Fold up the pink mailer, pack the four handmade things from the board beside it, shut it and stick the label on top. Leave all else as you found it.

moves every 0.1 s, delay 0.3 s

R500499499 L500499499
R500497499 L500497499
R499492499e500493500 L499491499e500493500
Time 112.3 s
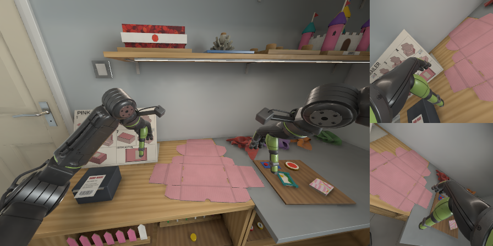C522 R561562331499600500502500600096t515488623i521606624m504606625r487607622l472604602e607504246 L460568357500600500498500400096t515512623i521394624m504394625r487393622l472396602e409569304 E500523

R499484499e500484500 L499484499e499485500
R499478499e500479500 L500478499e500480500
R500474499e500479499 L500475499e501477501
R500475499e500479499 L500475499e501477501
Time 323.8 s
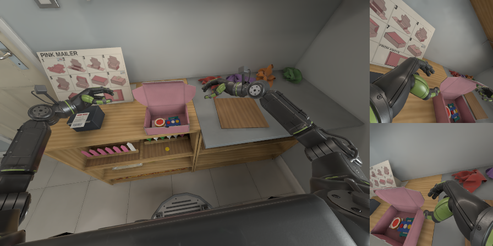C552 R525595374414552498497498600041t515519624i524575625m506575625r490540566l479539560e607588287 L414592364594526522523500403041t515481624i523425625m506425625r490459566l479461560e383595255 E492552

R500498507499501510500 L512500506
L504499502500500500500
L500498499
hold
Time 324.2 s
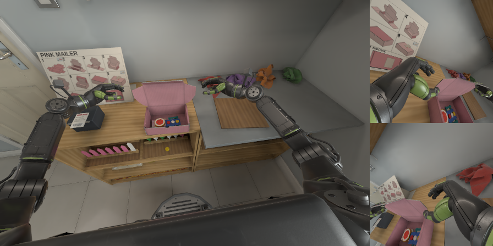C552 R525593379404528499500501600042t515518624i523575625m506575625r490540566l479539560e601595287 L424593370595526517517501402041t515481624i523425625m506425625r490459566l479461560e388596263 E492552

hold
hold
R499499499
hold
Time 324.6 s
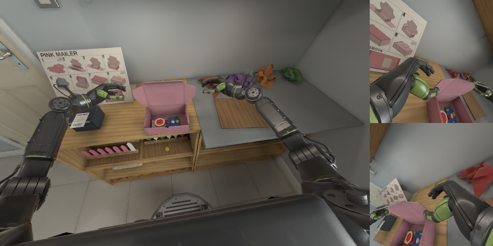C552 R525593380403525500500501600042t515518624i523575625m506575625r490540566l479539560e600596287 L425593371595526517517501402041t515481624i523425625m506425625r490459566l479461560e389596264 E492552

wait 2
R486502498e497500503 L515503502
R471506497501501500500e492502506 L529507504
R466508497 L535509505500501500500
R469507497 L530507504e507504505
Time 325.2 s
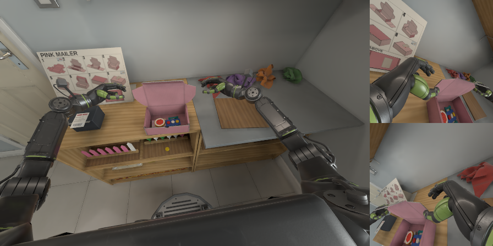C552 R524593380403525500500501600042t515518624i523575625m506575625r490540566l479539560e600596287 L425593371595526517517501402041t515481624i523425625m506425625r490459566l479461560e389596264 E492552

R482504497 L519503501
hold
hold
Rt500505500i500495500m500495500 Lt500496500i500504500m500505500
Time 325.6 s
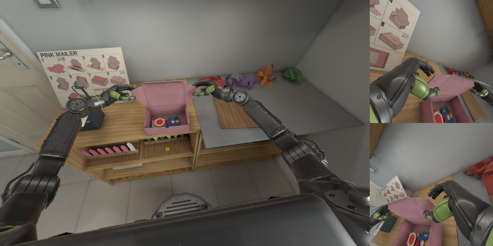C552 R511597379403525500500500600042t515518624i523575625m506575625r490540566l479539560e596598290 L438596373595526516516501401041t515481624i523425625m506425625r490459566l479461560e392598266 E492552

hold
Ri500495500m500495500 Lt500496500i500505500m500505500
Rt500501500i500499500m500499500 Lt500497500i500504500m500503500
Rt500507499i500496499m500497499r500500499l500500499 Lt500501500i501500500m500501500
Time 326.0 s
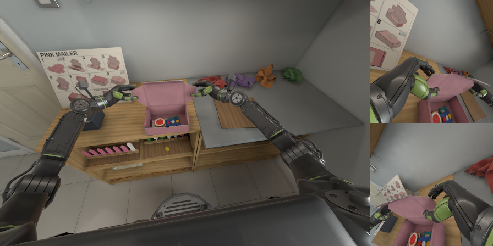C552 R510597379403525501501500600040t515519624i523574625m506574625r490540566l479539560e595598290 L439596373595526516517501401040t515481624i523426625m506426625r490459566l479461560e392598266 E492552

Rt500502500i500499500m500498500r499500500l501500500 Lt500493499i500503500m500504499r500500499l500500499
Rt500507499i500496499m500496499r500500499l500500499 Lt499498500i500501500m500501500r499500500l500499500
Rt500498500i500501500m500501500r500500501l500500501 Lt500494499i499504499m500504499r500500499l500500499
Rt500506499i500497500m500497500r500500499l500500499 Lt500499501i500504500m500504500r500500501l500500501
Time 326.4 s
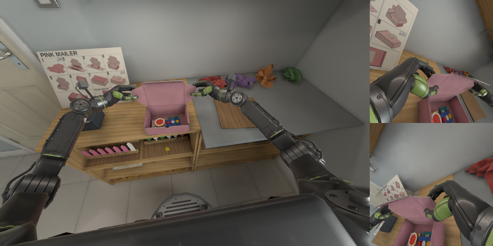C552 R510597379403525501501500600027t515526624i523568625m506569625r490540565l479539559e595598290 L439596373595526516517501401031t516477624i524431625m506431625r490459566l479461560e392598266 E492552

Rt500501501m500497501r500500501l500500501 Lt500498500
Ri500497501 Lt500498501i500503501m500503501
Rt500502501i500496500m500496500 Lt500497500i500503500
Rt500504499i500498499 Lt500497500
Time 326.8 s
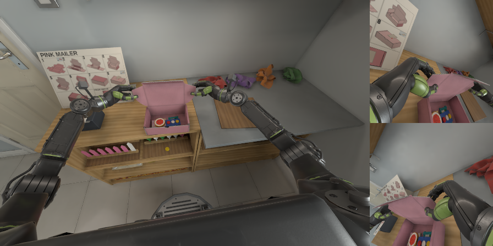C552 R510597379403525501501500600024t515528623i523567625m506567625r490540565l479539559e595598290 L439596373595526516517501401022t515472624i523435625m506435625r490460566l479461559e392598266 E492552

Rt501517495i499492498m500492497r500500498l501500498 Lt500495499i500504499m500503499r500500499l500500499
Rt500505498i500498499m500498499r500500499l500500499 Lt501488497i499507498m500507497r500500497l500500497
Rt501510497i499494499m500495498r500500498l500500498 Lt500499500i500501500m500502499r500500499l501500500
Rt499494502i501503501m500502501r500500501l500500501 Lt500495499i500502500m500503499r500500499l501500499
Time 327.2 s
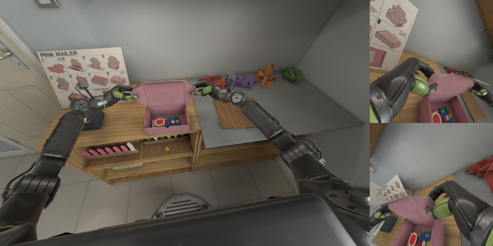C552 R510597379403526501501500600016t515532624i523562625m506562625r490540566l478539560e595598290 L439596373595526516517501401016t515469624i524438625m506438626r490460567l479461560e392598266 E492552

Rt500503500i500499500m500498500r500500499l500500499 Lt499502502i501501501m500502502r500500502l500500501
Rt501514494i499493497m500493497r500500498l501500498 Lt499500501i500503500r500500501l500500501
Rt503524489i498487496m499488495r500500497 Lt499499501i500503500m500503501
Ri498489496r500500497l501501497 Lt500496500i500504500m500505500
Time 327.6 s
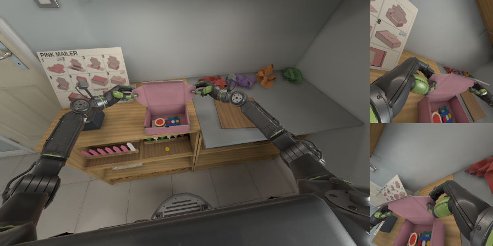C552 R510597379403525501501500600002t516541622i523558624m506557623r490540565l478539558e595598290 L439596373595526516517501401007t516463623i523442625m506442624r490460565l479461559e392598266 E492552

Rm499490496r500500497 Li500504500
Ri498489496r500500497l500500498 Lt500499500i499500500m500501500
Rt503520491i499488496m500489495r500500497l500500498 Lt501487495i498505497m500505496r500500498l500500499
Rl500500498 Lt503476489i498510495m499510493r500500497l500500497
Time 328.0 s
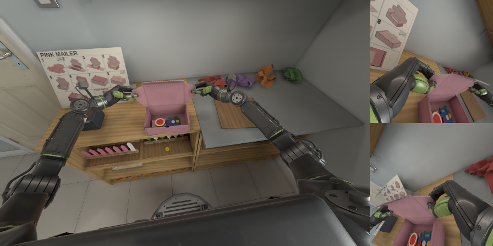C552 R510597379403525501501500600000t516543621i523556624m506555623r490540562l479540556e595598290 L439596373595526516517501401002t515462624i524445625m506446626r490460566l479461560e392598266 E492552

Rt503521490i498488495m500489495r500501498l500501498 Lt504471486i497513494m499514492l501500497
Rt502523489i497487495m499488494l500501498 Li497513494r500500497
R500499499500501500500 L500499499500499500500r500500497l501499498
R500499498499506500500r499501499l500501499 L500500497500493500500i498514494l500500498
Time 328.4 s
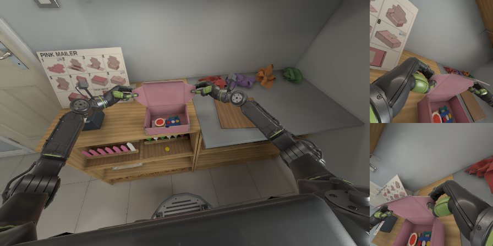C552 R510597379403526501501500600000t516543622i524556624m506555624r491540559l479540553e595598290 L439596373595526516517501401000t515460624i523446625m506448625r490460564l479461558e392598266 E492552

R500499494499512500500e504505491 L501500495500488500500r500500497l500500498
R499498492500514500500e491522484 L501500494500485500500l500500498
R499499494501515500500t502522489r500501499e477533480 L501500494499485500500t504474487r500499497l500499498
R499499495500515500500 L503500494500486500500e497504487
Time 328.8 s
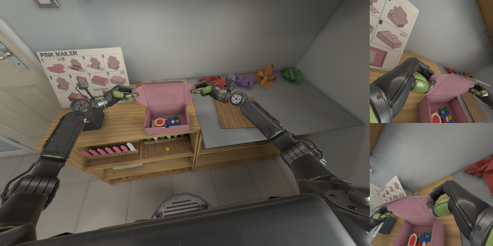C552 R510597379403526504505501600000t516543622i523556625m506555624r490541557l478541551e596597290 L439596373594526520521501402000t514459623i522446624m503448625r490460561l479460555e391598264 E492552

R498499495500515501500 L504500494500485500500e514522487
R498499493500516501500 L505500493500484500500t503474487m502514491r499499498l500499498e527534488
R498499491500517500500 L505500492500483500500e538539489
R497499491500518500500 L505500492500482499500
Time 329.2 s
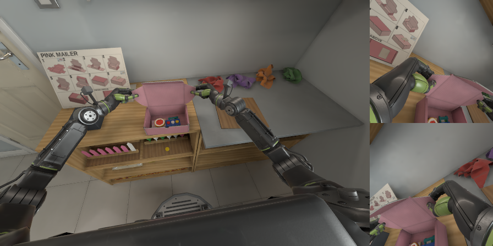C552 R510597377407526525526500597000t516543622i523556625m506555624r490542556l478542551e589609282 L440596372588526540542501409000t514459623i522446625m503448625r491459558l479460553e387598258 E492552

R495499490500519500500m499486492r500501500e452521480 L507500491500481499500t504475488m502516491r500498499l500499500
R493499489500519500500e459514483 L509501490500481499500
R491499488500519500500e465509487 L511500490499481499500
R489498488500519501500e468505492 L513500491499480500500e553518497
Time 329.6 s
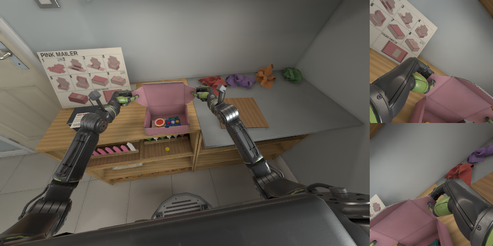C552 R510597375416525548550500587000t515544622i523556625m506556625r490542556l478542551e572622273 L441596370575526561563501422000t513458623i522446625m503446625r490458556l478459551e402614253 E492552

R487498489500518501500t503520490i498487494m496484491e471503497 L515500492500481500500e542511499
R485498490500518500500e472500502 L517500493500481499500e536507501
R483499492500517500500e474498506 L518500494500482499500e533504504
R481499492500516500500e475496508 L519500495500483500500e531502506
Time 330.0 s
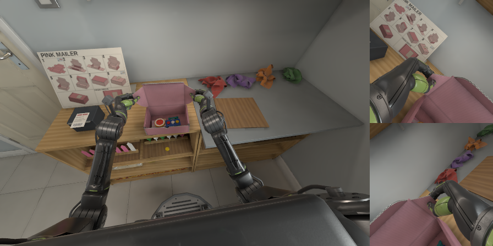C552 R508596371436525573575500566000t515544621i523556625m509556625r490543556l478542551e554626267 L443596366551527582585501447000t514458623i522446625m507446625r490457556l478458551e428626250 E492552

R480501489500510498500e486496508 L520502493500487502500e522501504
R480505485501501495500e503498506 L522506490499492504500e509500500
R485510482500494492500t503523489i498488495m496486493e517501500 L519511485498496506500e497501496
R491515480499489490500t503525488i498489496e524503493 L513516482496497509500e489502492
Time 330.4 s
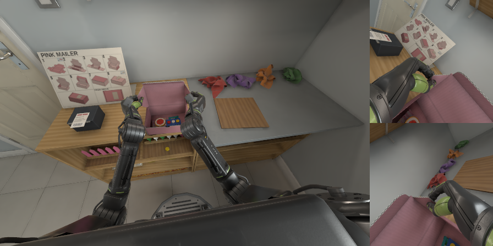C552 R503596368455525586589500546000t516543622i523556625m509555624r490543556l478542551e546625269 L448596364530526592595501468000t515458623i522446625m507447625r490457556l478458551e438626251 E492552

R494519480498486489500e530504489 L509521481495495509500e488501493
R494522482498484490500e534502489 L507524483494493508500e491500495
R495525486499484493500i497484494e536500489 L505527486495492506500t499474487m498515491e495500497
R496527490499485497500e534498489 L504529489496491503500e497500499
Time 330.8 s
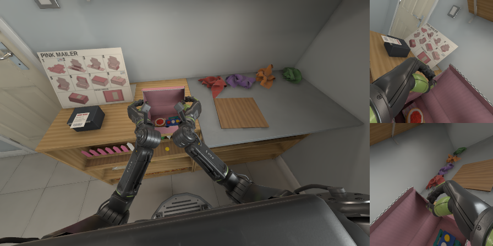C552 R500599362456528585587490548001t517541623i524557625m508556624r490543556l478542551e552626269 L453599358517530594597511479000t516460624i522445625m507446625r490457556l478458551e438627250 E492552

R496522493499488499500e525498493 L503523493497494501500e498500501
L502514498498498500500t495476488i498517493m498512493e498500500
R494506499 L502508500
hold
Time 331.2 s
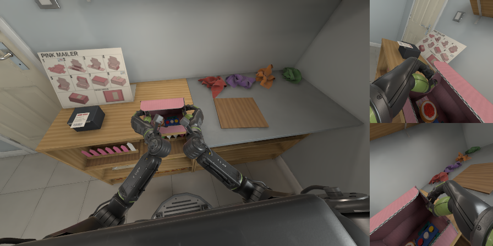C551 R500609355444532577576482563002t517541623i525559626m508556625r490543556l478542551e566626263 L453608351500534594598519493000t519459623i522444625m507449624r490457556l478458551e435627249 E492552

Rt501524489 Lt493475488
R495503499t500512496i497491497m498493497
R496501499t500499500i500501500m500500499
R497500500t500498500i500502500m501502500 Lt492475488i498516493
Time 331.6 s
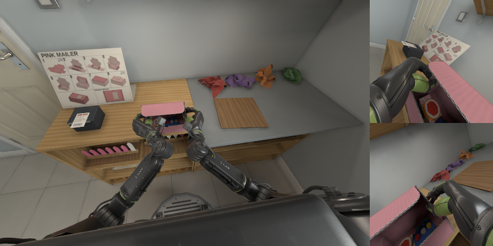C551 R500611355442531575574482565003t518541623i526560626m508556625r490543556l478542551e568626262 L453610350497535594598519496000t520459623i523444625m508449624r490457556l478458551e435627249 E492552

R498498501m501501500
R499497501m500501500
R500496500t500497500i500502499m500505500 Lt491475487i496514494
R503494493t499488500i499507498m499511499r500498504l500500503
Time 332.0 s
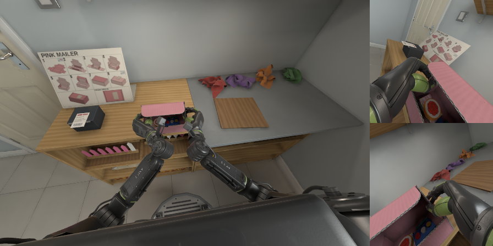C552 R500611354441532574573482566007t517538624i526563627m508558625r490543556l478542551e569626262 L453611350498535594598519495000t520459624i523444625m508449624r490457556l478458551e435627249 E492552

R507492482t498490500i499504498m499507500r500499503l500499504
R514491481498497499500t499491501i498504499m498506501r500497504l501497504
R523489488495494497500t499496501i498501500m499502501r500499505l501498504e533489502
R525487500492491496500t499494500i499504500m499506500l500500503e540482517
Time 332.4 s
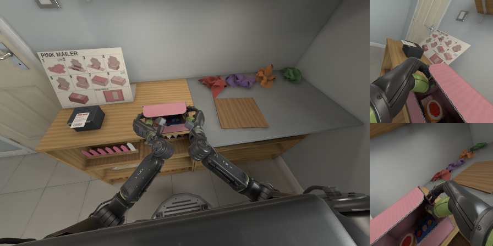C552 R501609353440533573572483567017t517534624i525568626m508563625r490542557l478542552e570626262 L453611350498535594598519495000t518459624i523445625m508448625r490457556l478458551e435627248 E492552

R522486510489489495500t500499500i500499500m500502500r500501503l500500503e538476528
R513483517488488494500t500490500i501508500m500510500r500500502e529472537
R503480521488487494500t500496500i500504500m500505500r500500502
R497479522488487494500t500487500i500512500m500512500l500500501
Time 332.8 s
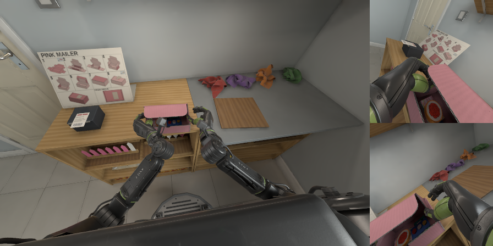C552 R509605348436540566566485574032t515524624i523572625m507570625r490540563l479539557e583621262 L453611350498535594598519495000t517459624i523445625m508448625r490457556l478458551e435627249 E492552

R497479521487488494500t500495500i500505500m500505500
R497479520487488494500t500489500i500510500m500510500
R494480519488487494500t500494500i500503500m500505500
R489485516488487494500t500489500i500510500m500510500 Lt492476487m496513492
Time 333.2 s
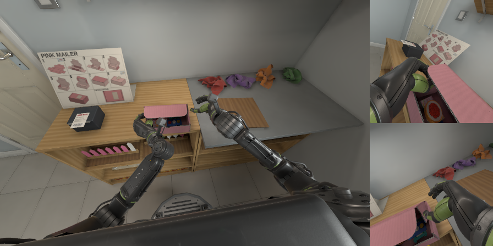C552 R512597355430556544550495587047t515516624i524579625m507579625r490540566l478539559e591609280 L453611350498535594598519495000t517459624i523445625m508448625r490457556l478458551e435627248 E492552

R481490511488487494500t500494500i500504500m500503500
R477493507488488495500t500490500i500510500m500509500
R476494505488488495500t500496500i500504500m500501500
R476494505488488494500t500493500i500508500m500509500
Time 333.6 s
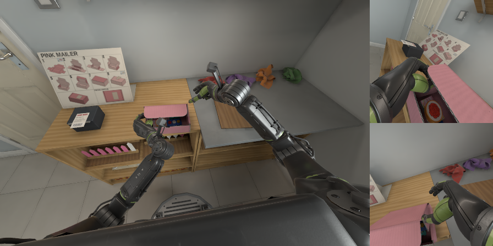C552 R509590363429568519533508594068t515505625i524588625m507589625r490541566l478539560e590597296 L453611350498535594598519495000t517459623i523446625m509448625r490457556l478458551e435627248 E492552

R476494507488488494500t500497500i500504500m500503500
R476494507488488494500t500493499i500507500m499509500
R476494506489487494500t500498500i500503500m499503500
R475498506489488495500t500495499i500505499m500507500
